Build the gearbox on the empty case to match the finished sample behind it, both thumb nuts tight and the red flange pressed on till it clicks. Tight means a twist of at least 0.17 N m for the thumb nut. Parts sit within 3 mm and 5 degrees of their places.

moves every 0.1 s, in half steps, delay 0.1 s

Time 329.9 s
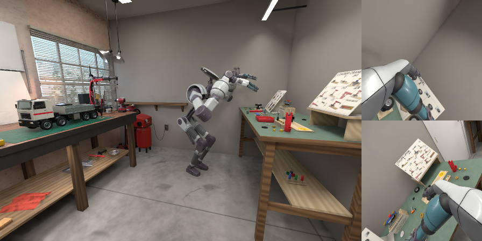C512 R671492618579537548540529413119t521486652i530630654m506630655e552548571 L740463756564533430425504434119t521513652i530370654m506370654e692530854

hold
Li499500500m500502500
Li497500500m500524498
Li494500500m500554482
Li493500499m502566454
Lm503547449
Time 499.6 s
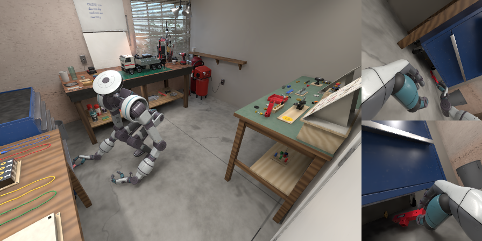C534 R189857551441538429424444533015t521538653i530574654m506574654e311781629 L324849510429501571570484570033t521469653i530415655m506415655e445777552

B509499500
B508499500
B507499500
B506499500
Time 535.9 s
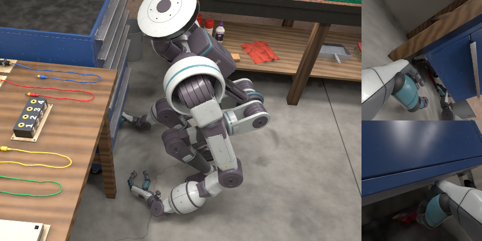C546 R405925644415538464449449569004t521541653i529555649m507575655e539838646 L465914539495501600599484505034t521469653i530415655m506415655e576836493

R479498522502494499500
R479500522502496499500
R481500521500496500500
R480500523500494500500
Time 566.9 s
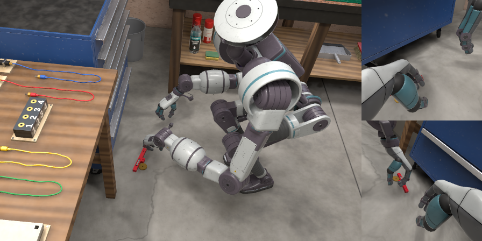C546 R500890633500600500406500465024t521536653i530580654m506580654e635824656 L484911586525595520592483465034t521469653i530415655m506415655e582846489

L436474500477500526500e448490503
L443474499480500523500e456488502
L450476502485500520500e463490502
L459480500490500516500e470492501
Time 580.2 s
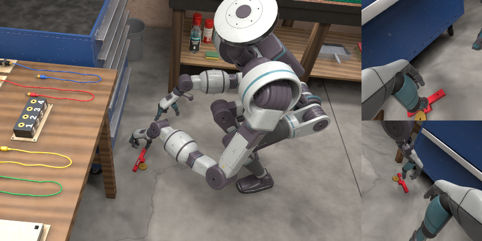C546 R500891633500600500406500465084t521487651i522627654m508554593e635824656 L465910586500600500595500469036t521470653i530414655m506414655e567843492

R500500500 L507558505t500502500i500497500m500497500
L503544503
L501534502
L501530502
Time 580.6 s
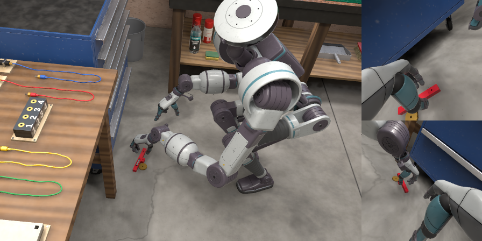C546 R500891633500600500406500465084t521487651i522627654m508554593e635824656 L466921587500600500595500470041t521472653i530411655m505411655e568843496

L501528502
L500524500
L500516500
hold
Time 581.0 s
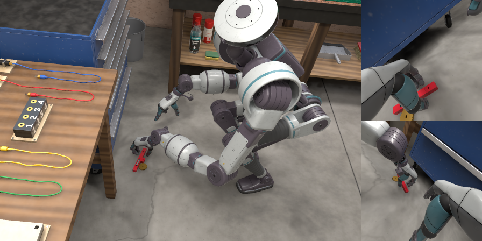C546 R500891633500600500406500465084t521487651i522627654m508554593e635824656 L466927587500600500595500470042t521473653i530410655m505410655e568844498

L500500500
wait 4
L499500498
hold
hold
hold
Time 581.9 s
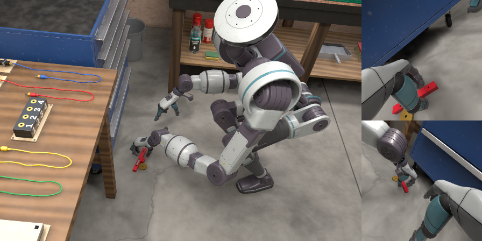C546 R500891633500600500406500465084t521487651i522627654m508554593e635824656 L466927587500600500595500470042t521473653i530410655m505410655e568844498

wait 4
L500504500
L500508500
L500510500
L500510500
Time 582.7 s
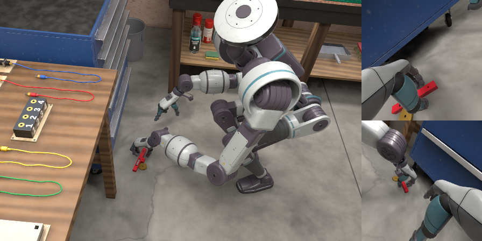C546 R500891633500600500406500465084t521487651i522627654m508554593e635824656 L466928587500600500595500470042t521473653i530410655m505410655e568844499

L500510500
L500510500
L501510502
L501510502
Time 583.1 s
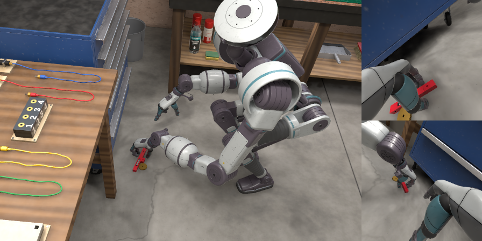C546 R500891633500600500406500465084t521487651i522627654m508554593e635824656 L466930587500600500595500470042t521473653i530411655m505411655e568844499

L500500500
hold
hold
hold
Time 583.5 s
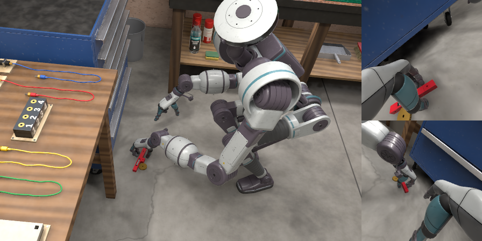C546 R500891633500600500406500465084t521487651i522627654m508554593e635824656 L466930587500600500595500470042t521473653i530411655m506410655e568844499

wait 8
Li499500499
hold
hold
Li500500501
hold
Lm500500499
Li501500500
hold
hold
hold
Lm500500501
hold
hold
hold
hold
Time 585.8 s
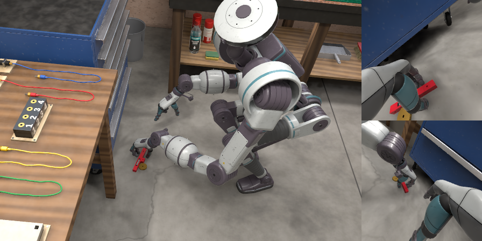C546 R500891633500600500406500465084t521487651i522627654m508554593e635824656 L466930587500600500595500470042t521473653i530411654m505411655e568844500

hold
hold
hold
hold
hold
hold
Li500500499
hold
hold
Li500500501
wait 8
Li500500499
hold
hold
hold
L500498500
Lt501499500m500503499
Lt501495500i500503501m500506500
Lt500492500i500507501m500509500
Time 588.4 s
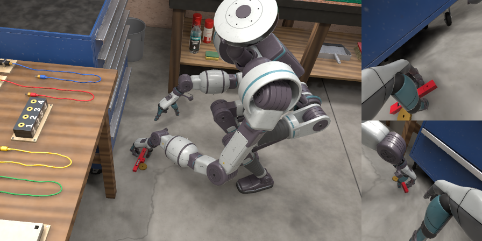C546 R500891633500600500406500465084t521487651i522627654m508554593e635824656 L466930587500600500595500470041t521473653i530411654m506411655e568844499

Lt500489500i500510500m500510500
Lt500490500i500511500
Lt500492500i500506500m500500499
Lt500502500i500505500m500498500
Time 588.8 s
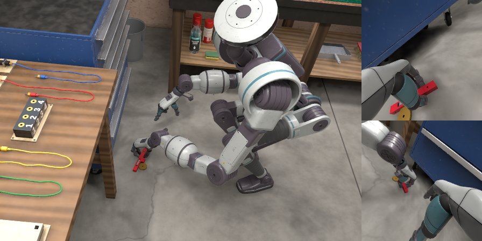C546 R500891633500600500406500465084t521487651i522627654m508554593e635824656 L466930587500600500595500470020t521462653i530421655m505421655e568844499

Lt501492497i500506497m500505498
Lt502480493i499513495m501509497
Lt503470489i499518493m501512496
Lm501510497
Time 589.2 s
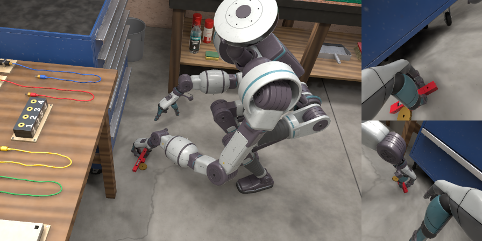C546 R500891633500600500406500465084t521487651i522627654m508554593e635824656 L466930587500600500595500470017t521461653i530424654m506423654e568844499

hold
hold
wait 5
L501498502
hold
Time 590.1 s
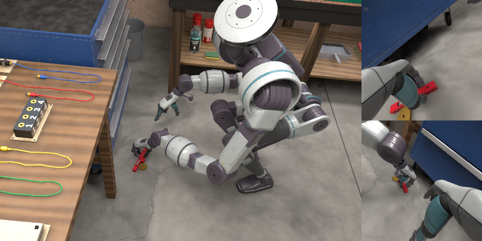C546 R500891633500600500406500465084t521487651i522627654m508554593e635824656 L466930587500600500595500470016t521460652i530424654m506423654e568844499

hold
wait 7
L500492500
L500486500
L500480500
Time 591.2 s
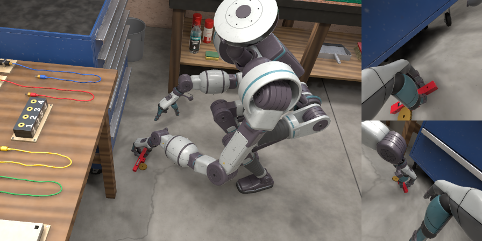C546 R500891633500600500406500465084t521487651i522627654m508554593e635824656 L466929587500600500595500470016t521460652i530424654m506423654e568844499

L502480499
L500476500
L499474498t503473490m500511495
L497458500
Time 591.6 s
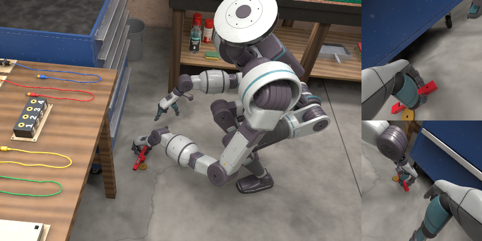C546 R500891633500600500406500465084t521487651i522627654m508554593e635824656 L466925587500600500595500470016t521460652i530424654m506423655e569844498

L499444498e497498484
L500432500e495496481
L502430499e495496481
L504432492e498498478
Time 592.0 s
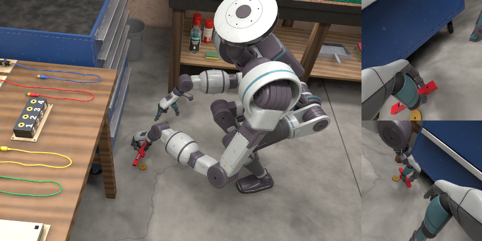C546 R500891633500600500406500465084t521487651i522627654m508554593e635824656 L466913587500600500595500470016t521460652i530424654m506423654e569844495

L506434482500498500500e503498472
L513436462500496500500
L521440443500494503500
L530452422500494503500
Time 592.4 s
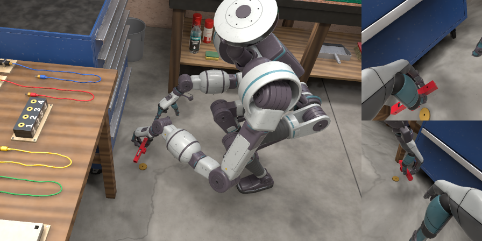C546 R500891633500600500406500465084t521487651i522627654m508554593e635824656 L468899581499600500596501472016t521460652i529424654m506423654e570843489

L535462413500494503500e551494423
L536468407501494504500e553488419
L537470406501492504500e554486421
L537468406500492503500e556482422
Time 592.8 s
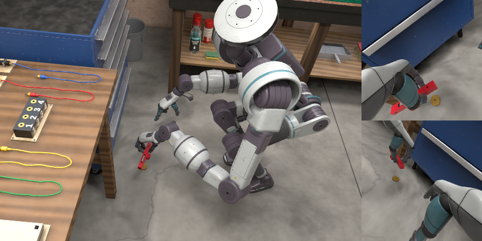C546 R500891633500600500406500465084t521487651i522627654m508554593e635824656 L475891564496600501597504476016t521460652i529424654m506423654e580842474

L537470406500492503500e554478423
L535468406498492504500e556474422
L537470406500494503500e557470424
L536468407501494504500e557464424
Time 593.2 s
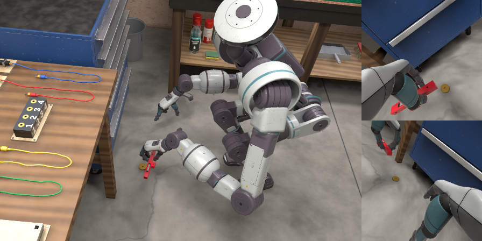C546 R500891633500600500406500465084t521487651i522627654m508554593e635824656 L482885545493600501598508482016t521460652i529424654m506423654e592838458

L537470406501492504500e557458424
L537468406499492506500e558454425
L537468406498492504500e556450427
L539468408500494503500e556444427
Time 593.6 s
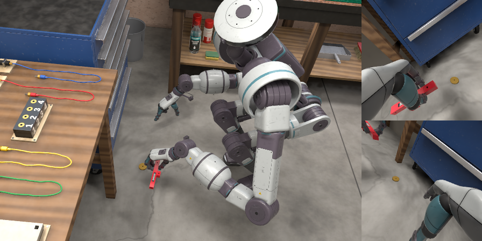C546 R500891633500600500406500465084t521487651i522627654m508554593e635824656 L490878525489599501598511486016t521460652i529424654m506423654e604829442

L537468406500494503500e555436428
L536468407501492504500e555430428
L536470407501492504500e555426431
L535472413501494504500e550422434
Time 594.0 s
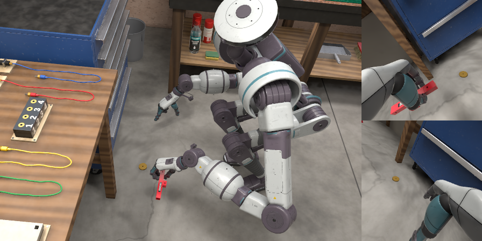C546 R500891633500600500406500465084t521487651i522627654m508554593e635824656 L499871504485599502599515492016t521460652i529424654m506423654e619812424

L533472420500494503500e543424442
L526478436500494503500e533436455
L519484454
L510492474498498501500
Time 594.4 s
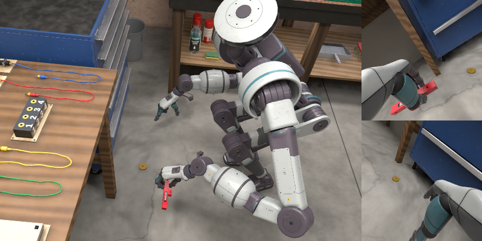C546 R500891633500600500406500465084t521487651i522627654m508554593e635824656 L504866491483599502598517495016t522460652i529424654m506423654e626799414

hold
hold
hold
hold
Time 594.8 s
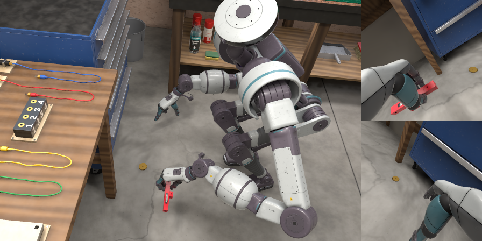C546 R500891633500600500406500465084t521487651i522627654m508554593e635824656 L504866489483599501598517496016t522460652i529424654m506423654e627798413

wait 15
R488510479492500496500t500503501i499499500
R475520459482502494500t500506502i499498501
R465526444477502493500t500507502
R462526440475504492500t500505501i500498500
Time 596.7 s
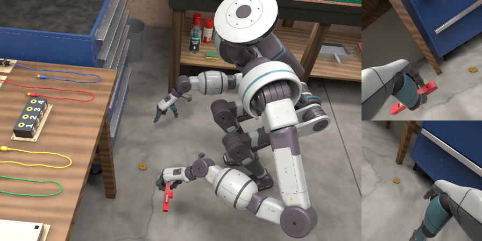C546 R498893628502600494406500465080t521489652i521625654m508554593e631826655 L504866489483599501598517496016t522460652i529424654m506423654e627798413

R461528439475502492500t500501500i500497500
R461530439474502493500t500508501i500491502m500500498e450532476
R464530439474502493500t500501500i500498500m500500499
R464528439473504491500t500503500i500497500
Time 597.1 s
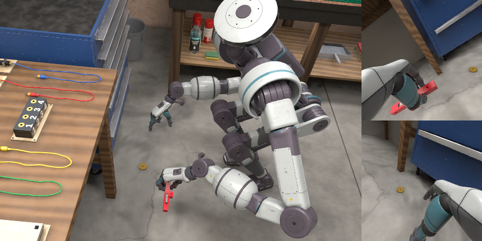C546 R490898615508597477406500466072t521495654i521620655m508554593e621833652 L504866489483599501598517496016t522460652i529424654m506423654e627798413

R462528440475504492500t500502499i500499499m500500501 Lt502474491i500517494m501511495
R463530438474504493500t500504500i500496500
R463530438474502493500t500504500i500496500
R464532439474502493500t500506500i500494500e443514505
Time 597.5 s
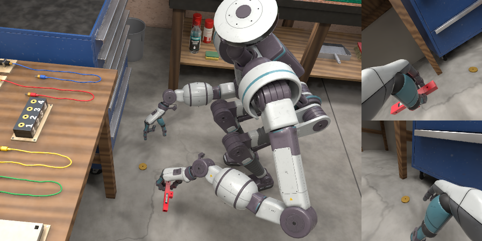C546 R483904602513590459405499469065t521500653i521616655m508554593e610838647 L504866489483599501598517496016t521460653i530424654m506423654e627798413

R464532439475502492500t500508500i500496500e443512505
R464532442475504492500t500509500i500495500
R463530438474504493500t500507498i500496500
R464532439474504493500t500504500i500495500e445516473
